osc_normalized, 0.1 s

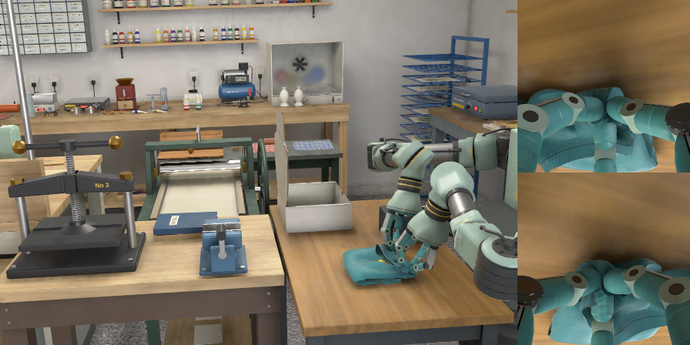R 425 -49 34, 25 25 -93, 16 94 30, 4, tips 0 -12 144, 8 4 143, -8 3 143. L 421 54 33, 27 -24 -93, -21 93 -30, 5, tips 0 12 144, 8 -4 143, -9 -4 143. Base. Camera 853 1266 622, -6 -96 -27, -100 7 -3

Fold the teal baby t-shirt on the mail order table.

[-0.005, -0.002, 0.003, 0.000, 0.000, 0.000, 0.57, 0.000, -0.012, 0.002, 0.012, 0.007, 0.003, -0.011, 0.008, 0.003, -0.005, 0.004, 0.005, 0.000, 0.000, 0.000, 0.57, 0.000, 0.008, 0.002, 0.014, -0.009, 0.003, -0.012, -0.009, 0.002, 0.000, 0.000, 0.000]
